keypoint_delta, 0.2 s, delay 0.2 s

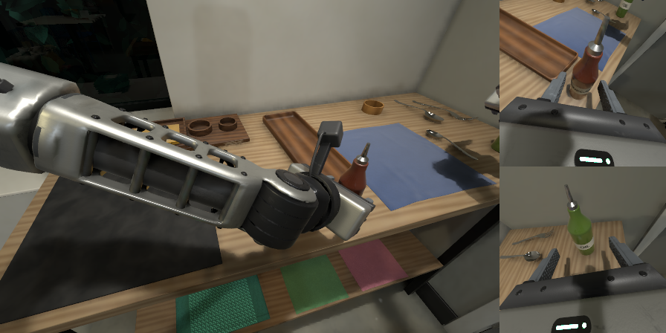R 611 229 437, 76 50 41, 47 0 -88, 93. L 163 272 256, 65 50 57, 65 0 -76, 60. Base. Camera 1138, 0 64 77, 100 0 0

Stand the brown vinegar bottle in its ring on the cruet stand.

R500500500 L514511513504499498498499504
